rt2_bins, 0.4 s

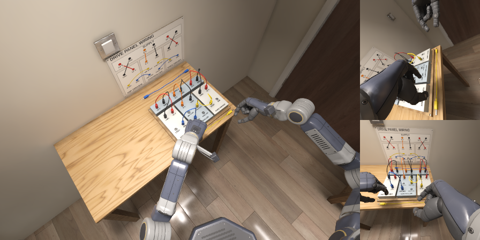R 584 -194 189, 1 55 -83, 100 -1 0, 10, tips 15 29 124, 15 65 126, 7 43 74, -10 40 66, -22 39 60. L 591 -22 128, 20 -5 -98, -71 68 -19, 25, tips 15 -19 125, 15 -74 126, 6 -44 75, -10 -40 66, -21 -39 60. Base. Camera 272 141 957, 44 -12 -89, -32 -95 -3

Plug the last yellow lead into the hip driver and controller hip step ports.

0 128 128 128 128 128 128 228 128 128 128 128 128 128 128 128 128 128 128 128 128 128 128 129 143 105 167 99 97 189 128 128 128 128 128 128 128 128 128 128 128 128 128 128 128 128 128 128
